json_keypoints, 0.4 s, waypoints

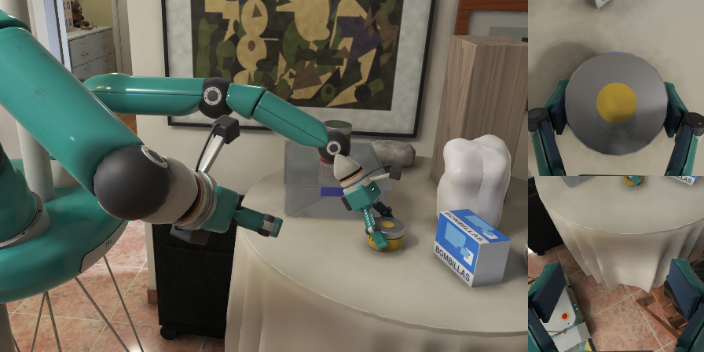R 537 -300 260, 35 79 -51, 90 -44 -7, 96. L 804 108 26, 57 -23 -79, -38 -92 0, 77. Camera 629 -918 573, -10 92 -38, 99 11 2
{"right": {"points": [495.3, -394.5, 321.5, 485.1, -274.7, 264.2, 589.0, -325.8, 256.2]}, "left": {"points": [735.5, 136.1, 120.1, 785.2, 63.1, 25.4, 822.5, 153.1, 25.6]}}

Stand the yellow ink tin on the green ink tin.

{"right": {"points": [495.5, -394.7, 320.9, 485.4, -274.9, 263.6, 589.2, -325.9, 255.7]}, "left": {"points": [735.4, 136.0, 119.5, 787.0, 67.3, 24.9, 820.3, 148.3, 24.8]}}
